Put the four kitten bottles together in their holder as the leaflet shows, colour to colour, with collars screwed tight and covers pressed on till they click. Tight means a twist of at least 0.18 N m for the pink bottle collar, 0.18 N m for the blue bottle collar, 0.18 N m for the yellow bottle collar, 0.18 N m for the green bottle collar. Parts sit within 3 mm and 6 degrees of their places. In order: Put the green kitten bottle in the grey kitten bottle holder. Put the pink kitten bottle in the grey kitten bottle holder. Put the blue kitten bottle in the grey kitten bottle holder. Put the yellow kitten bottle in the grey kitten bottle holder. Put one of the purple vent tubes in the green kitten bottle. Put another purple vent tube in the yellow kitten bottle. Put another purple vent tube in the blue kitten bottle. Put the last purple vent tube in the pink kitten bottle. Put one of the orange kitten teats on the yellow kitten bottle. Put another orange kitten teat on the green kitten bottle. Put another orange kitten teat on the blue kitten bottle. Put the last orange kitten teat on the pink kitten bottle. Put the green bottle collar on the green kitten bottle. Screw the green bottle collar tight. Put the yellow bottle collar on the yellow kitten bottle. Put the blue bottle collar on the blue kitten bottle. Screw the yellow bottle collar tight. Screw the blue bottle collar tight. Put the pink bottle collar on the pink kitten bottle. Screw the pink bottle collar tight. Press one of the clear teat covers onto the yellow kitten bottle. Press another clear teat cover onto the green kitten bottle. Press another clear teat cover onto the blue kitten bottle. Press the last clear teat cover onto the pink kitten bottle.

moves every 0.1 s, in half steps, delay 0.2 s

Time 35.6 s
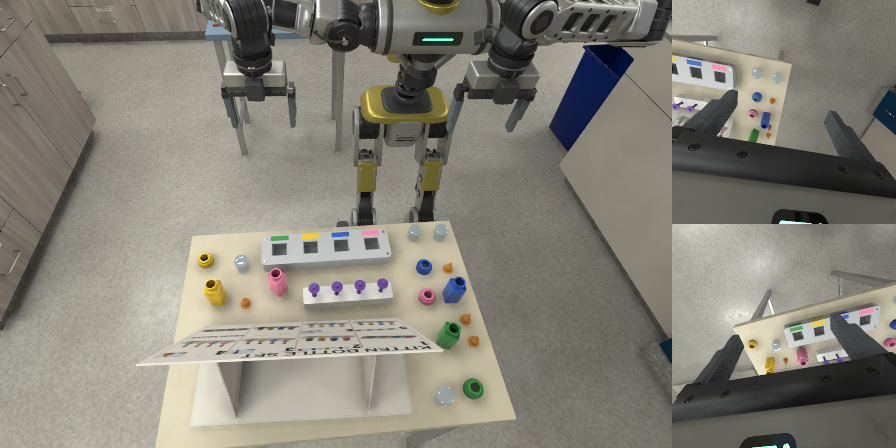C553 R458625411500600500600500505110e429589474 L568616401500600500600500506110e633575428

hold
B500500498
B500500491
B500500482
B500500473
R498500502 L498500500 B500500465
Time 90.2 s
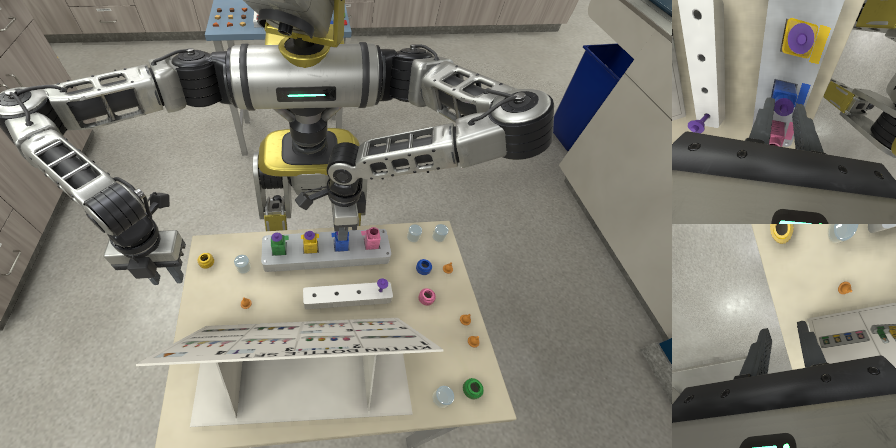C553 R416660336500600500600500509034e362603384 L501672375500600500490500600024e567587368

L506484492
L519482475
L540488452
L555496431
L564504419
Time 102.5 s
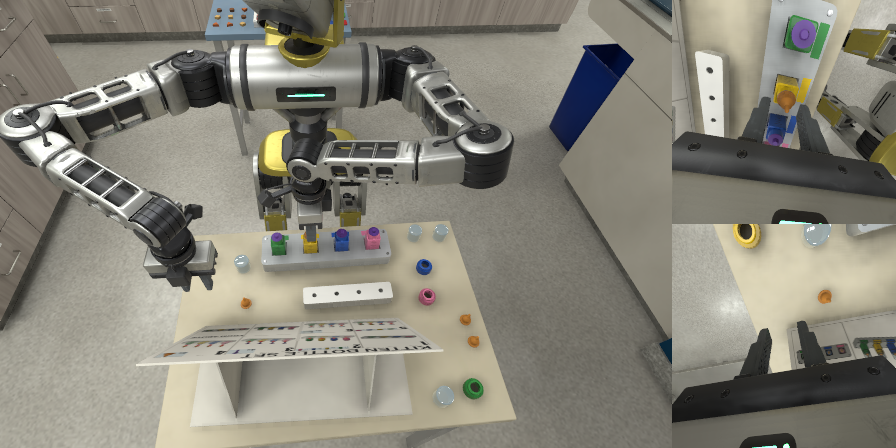C553 R431670337500600500600500510034e370606374 L485668372500600500490500600034e555597361

R552536505 L604514453
R536526504 L604518453
R518514501 L604520451
L602520451
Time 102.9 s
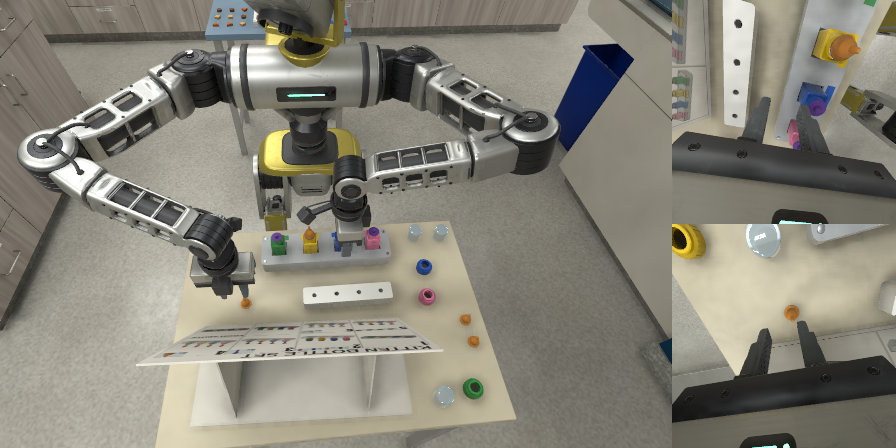C553 R445681339500600500600500509034e380610365 L506669362500600500490500600034e576597370

L604522451
L604522451
L604522453e538508546
L604522453e530506541
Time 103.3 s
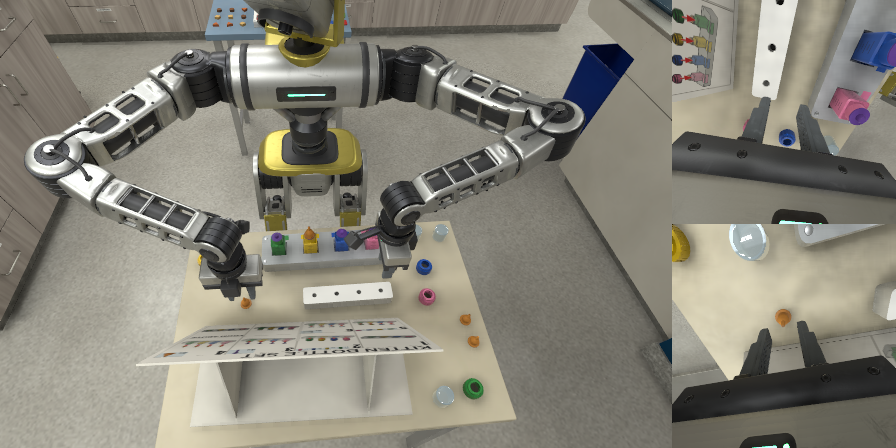C553 R448682339500600500600500509034e382611363 L528674352500600500490500600034e591601382

L602518451e524508533
L602518451e517510525
L598518453e511510515
L590518457e506510510
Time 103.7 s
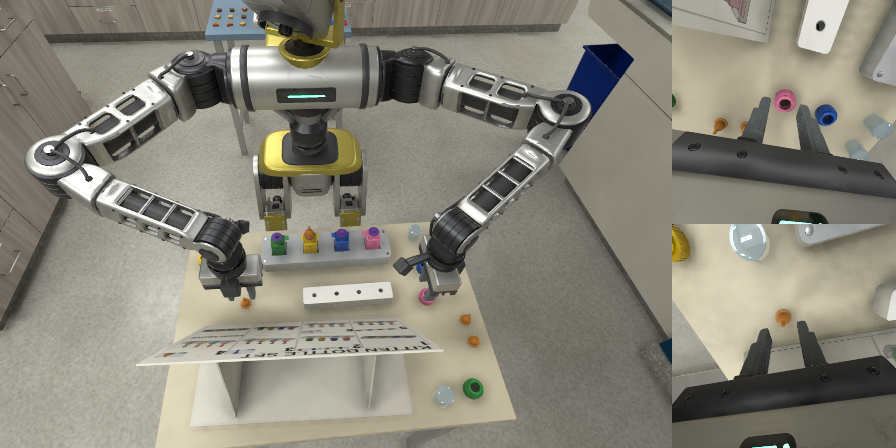C553 R448683339500600500600500509034e382612363 L550678341500600500490500600034e598603391

L568512467
L547508478
L523504489
hold
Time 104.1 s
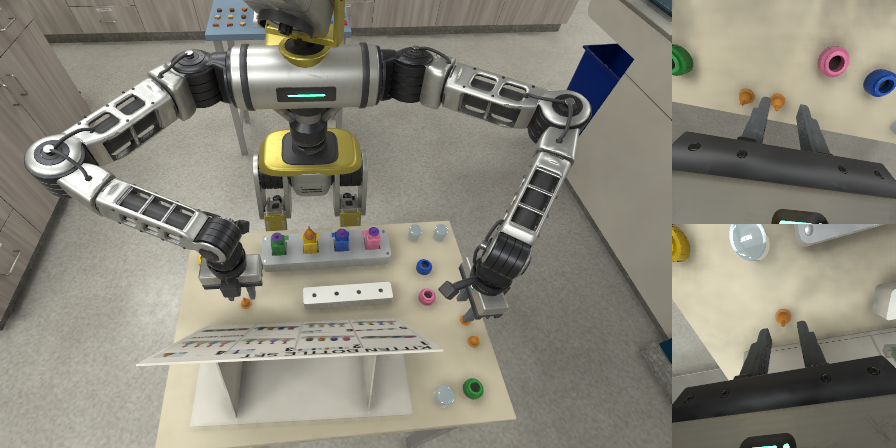C553 R448682339500600500600500509034e382611363 L568682332500600500490500600034e599605394

hold
hold
R500524502
R498546502
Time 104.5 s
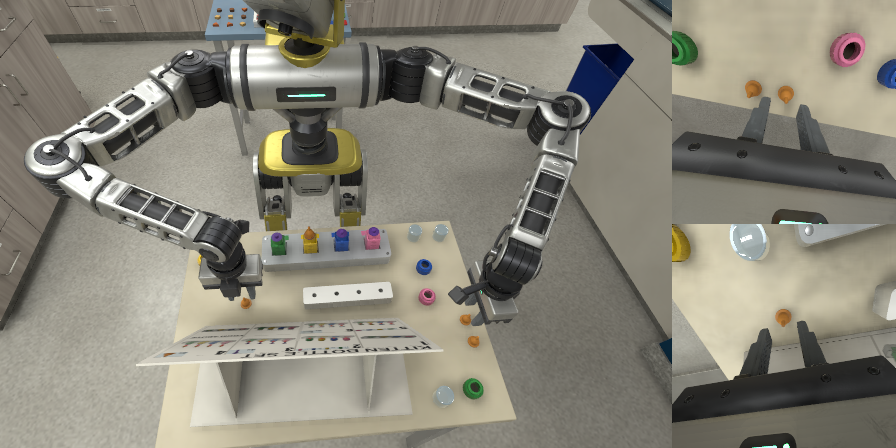C553 R448682339500600500600500509034e382611363 L571682331500600500490500600034e599605394

R498550502
R500538500
R500522500
hold
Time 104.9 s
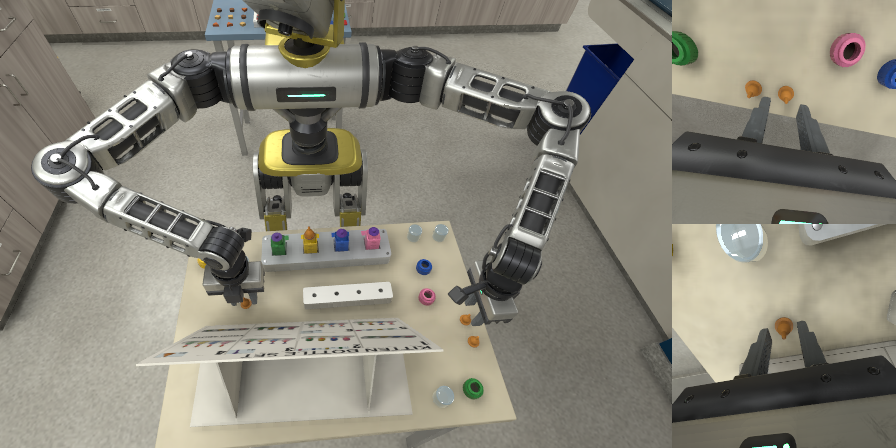C553 R448691339500600500600500510034e382615363 L571682331500600500490500600034e599605394

hold
R500498500500500500476
hold
R500500500
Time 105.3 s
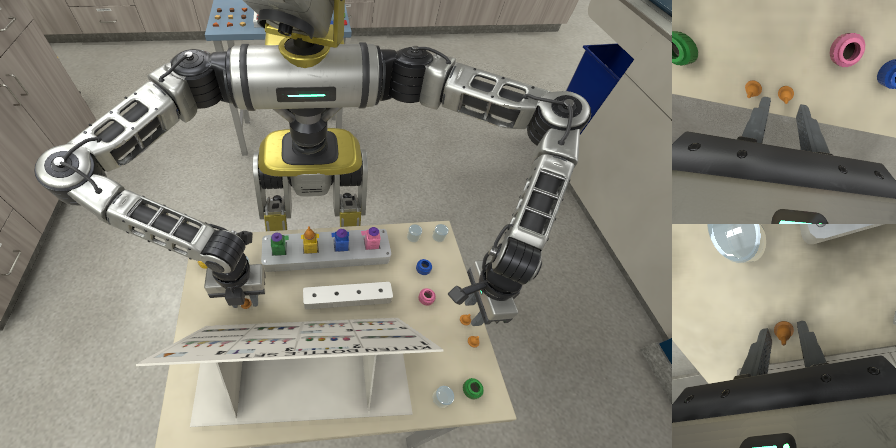C553 R448692339500600500600500510034e383616363 L571682331500600500490500600034e599605394

hold
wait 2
R502482508
R509462520
R522444543e502468496
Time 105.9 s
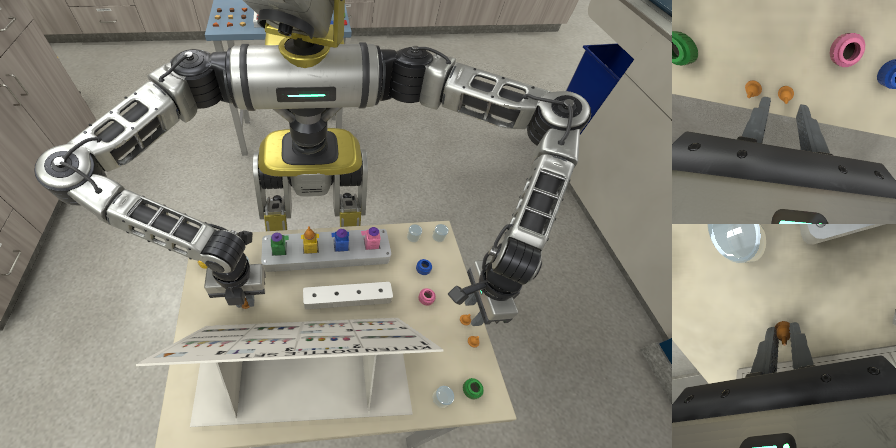C553 R448692339500600500600500510016e383616363 L571682331500600500490500600034e599605394

R533434564
R540430578
R542434582
R542440584
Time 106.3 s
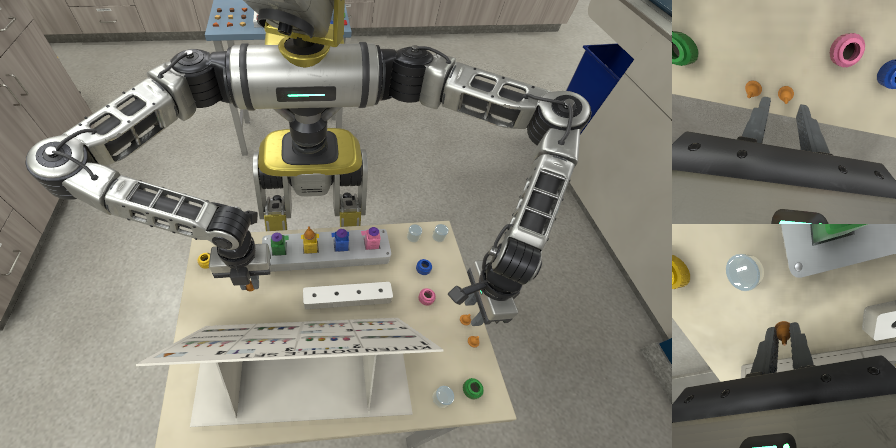C553 R452682348500600499600500510016e383611363 L571682331500600500490500600034e599605394

R540448582
R533468566
R524488545
R511498521
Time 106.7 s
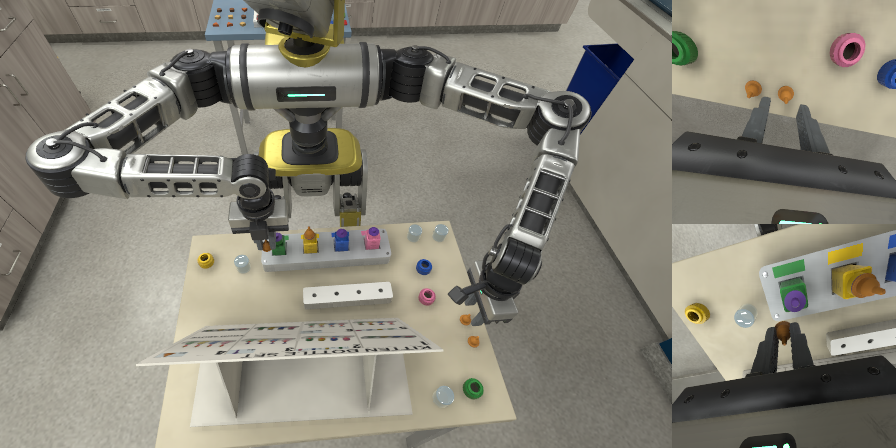C553 R461669365500600499600500510016e389606359 L571682331500600500490500600034e599605394

hold
R500500500
hold
R500502500 L500504500
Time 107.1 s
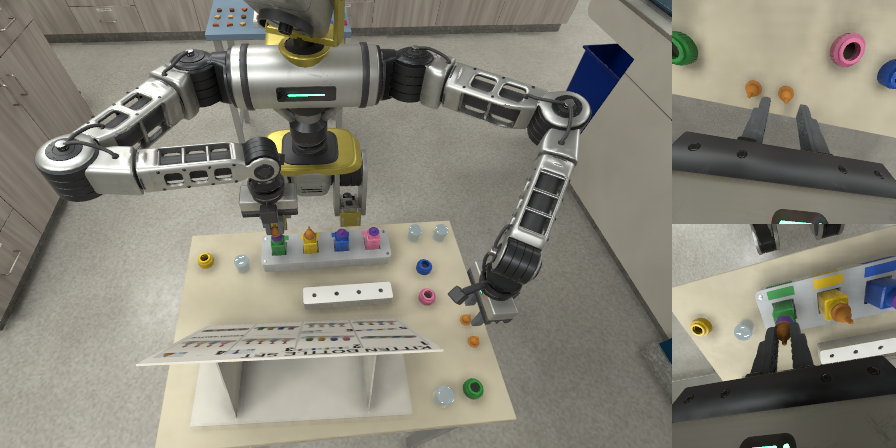C553 R464667371500600500600500510016e393605357 L571682331500600500490500600034e599605394

R502510500 L500524502
R502518500 L500544504
R502520500 L498548504
R500518500 L498538502
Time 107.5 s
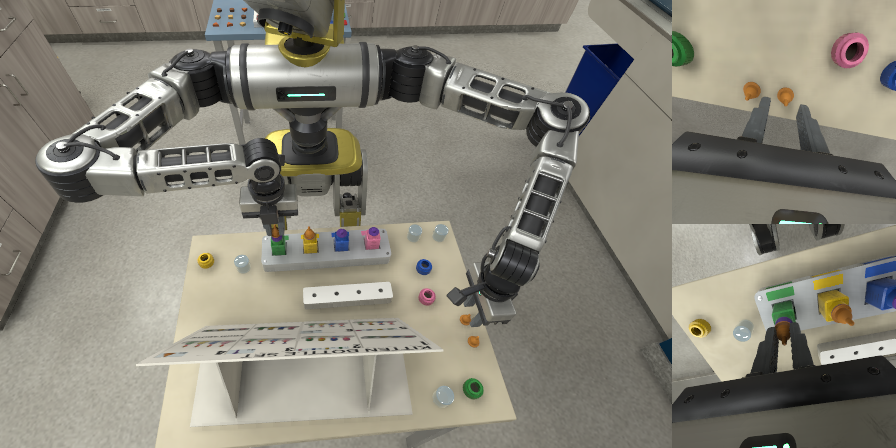C553 R464668371500600500600500510016e394605356 L571686331500600500490500600034e599606393

L500522502
R500504500
hold
L500500500500500500475
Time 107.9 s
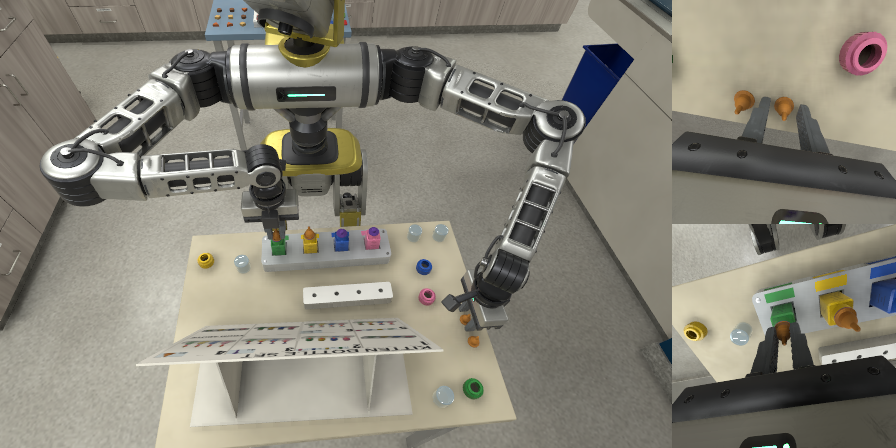C553 R464671371500600500600500510016e394608356 L571692332500600500490500600034e598609392

hold
hold
hold
hold
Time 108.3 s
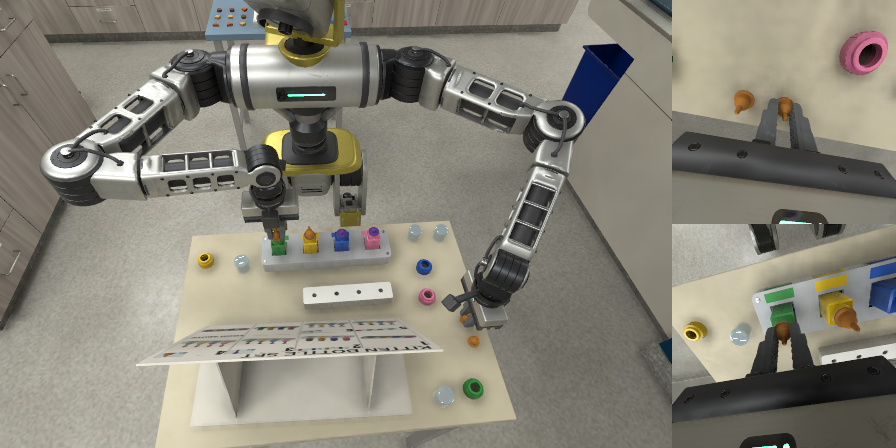C553 R464671371500600500600500510016e394608356 L571692332500600500490500600016e598609392

hold
R500502500500500500518 L488484507
R500500500 L473468515
R498488500 L446458533
R496476496 L422458548
R485470477500498500500 L407458557
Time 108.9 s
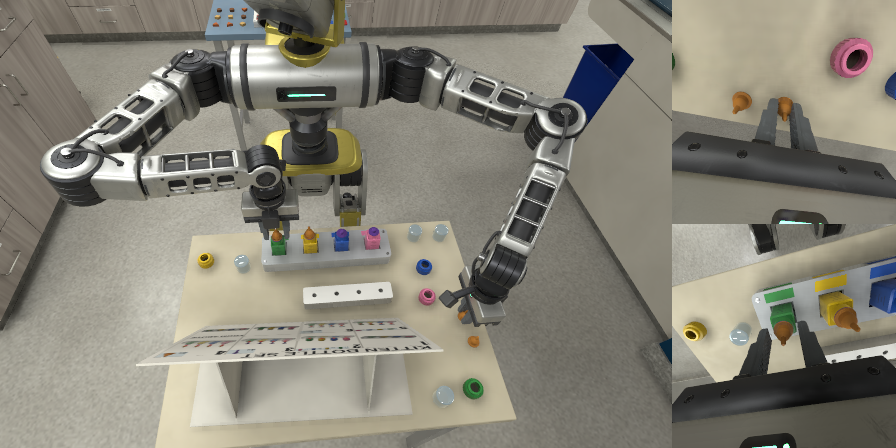C553 R464671371500600500600500510034e394608356 L569689333500600500490500600016e599608393

R468472454500496500505 L403460559e491478488
R439476447500492500500e430480542 L401462561
R416480454500490500507 L399462561
R402484465500490500500 L397462563
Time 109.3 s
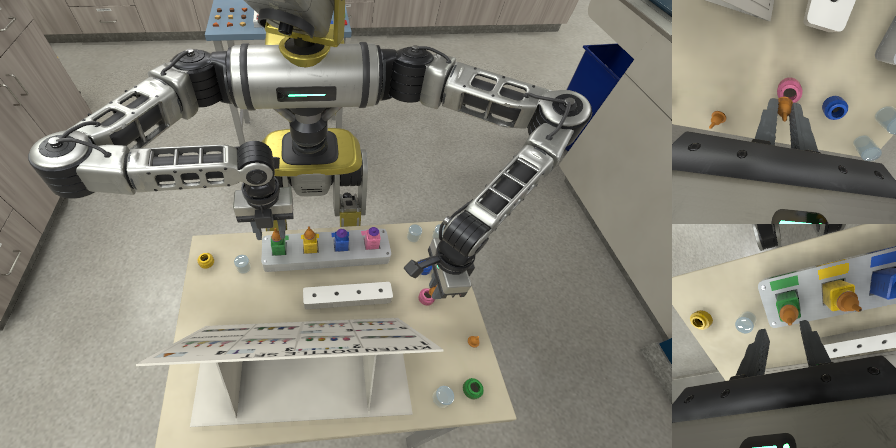C553 R461666366500600500599500511039e389605359 L550680345500600499490501600016e599604393

R398488471500490502506 L397464563
R397492473500488502500 L399468563e447474443
R397492473500488500500 L401470561
R401492477500490500500 L401474561
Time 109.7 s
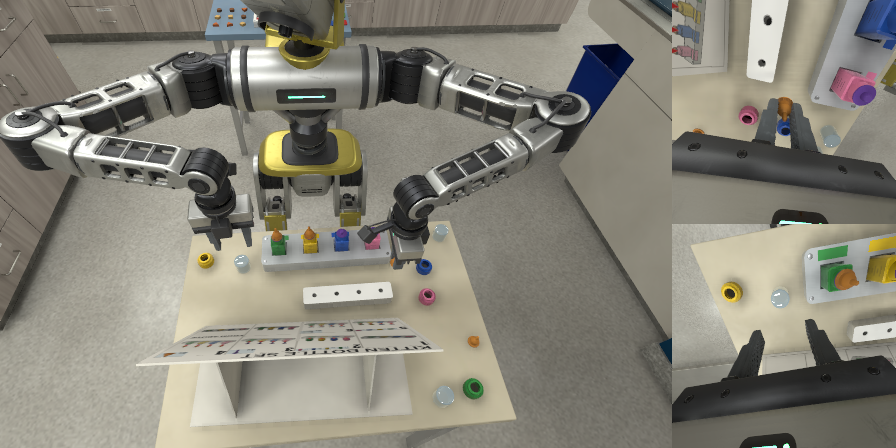C553 R441662358500600500598500518052e370603373 L529672358500600500490500600016e593600386

R411494480500492502500 L407480557
R433494481 L428490544
R455496486500496502500 L451500528
R478498493 L477502515
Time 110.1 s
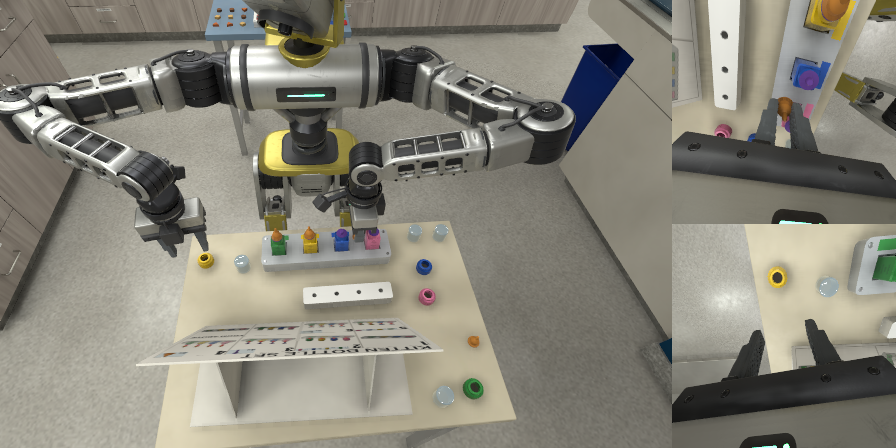C553 R420660353501600500597499525052e358605391 L508667371501600500490500600016e578596372

hold
L500500500
hold
L500502498
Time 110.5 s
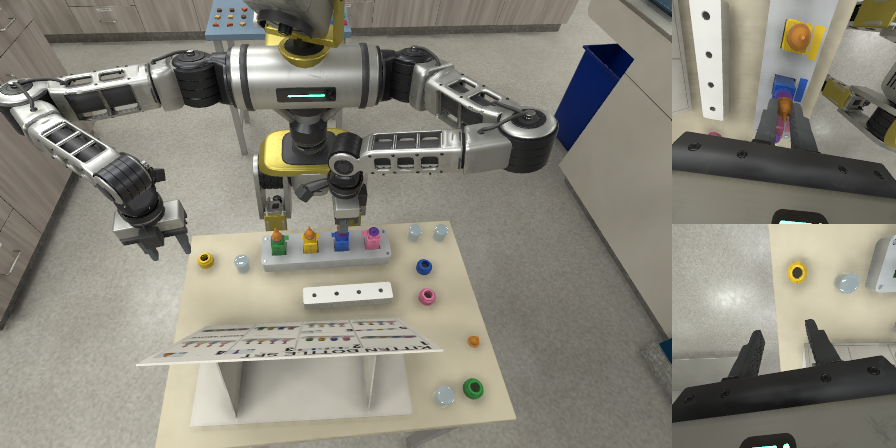C553 R414660351500600500596500527052e356605394 L501667375500600500490500600016e571596368

L500512498
L502522498
L502524498
L500518500
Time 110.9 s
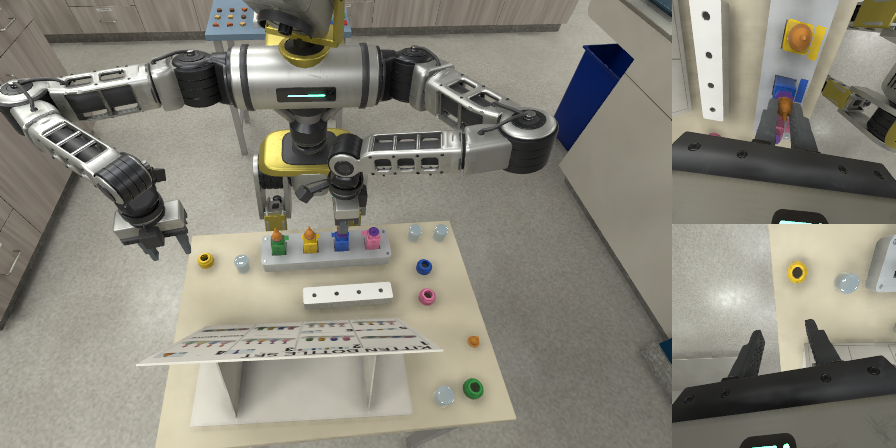C553 R414660351500600500596500527052e357605394 L501668375500600500490500600016e571596368

L500510500
hold
hold
L500500500
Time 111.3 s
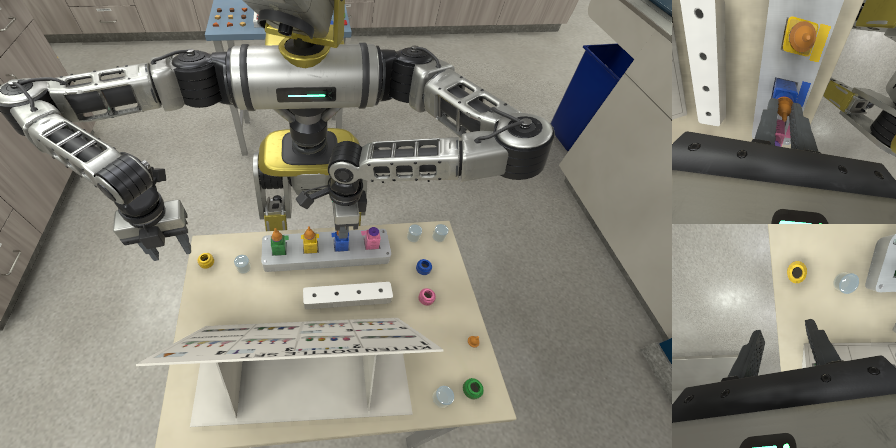C553 R414660351500600500596500527052e357605394 L501671375500600500490500600016e571598367

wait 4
L500500500500500500518
hold
hold
hold
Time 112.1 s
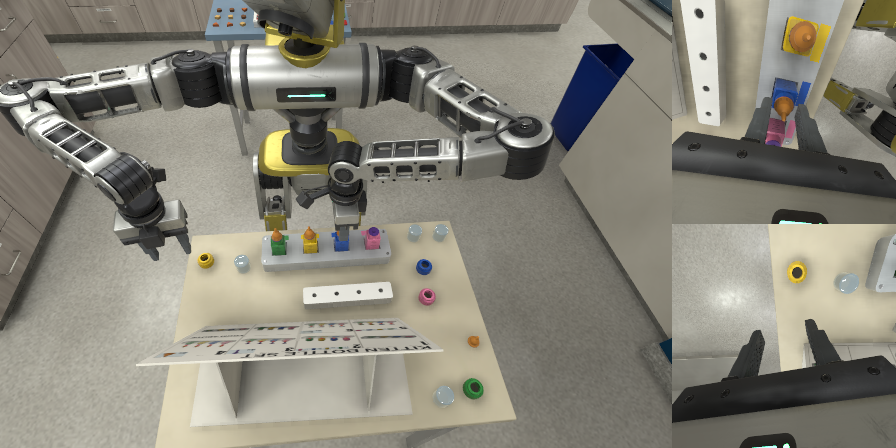C553 R414660351500600500596500527052e357605394 L501671375500600500490500600034e571598368

L500494500
L500480498
L511464489
L537454470
L564462451
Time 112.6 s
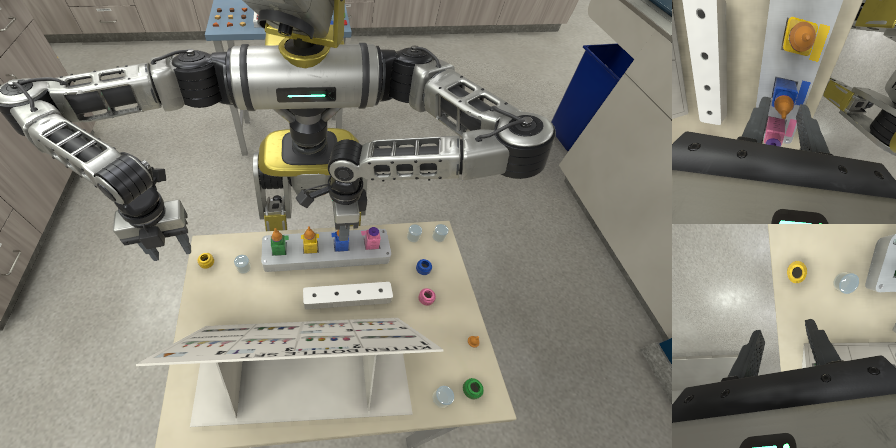C553 R414660351500600500596500527052e357605394 L501669374500600500490500600034e571597368

L585484436
L597508429
L599522427
L597530427e544516546
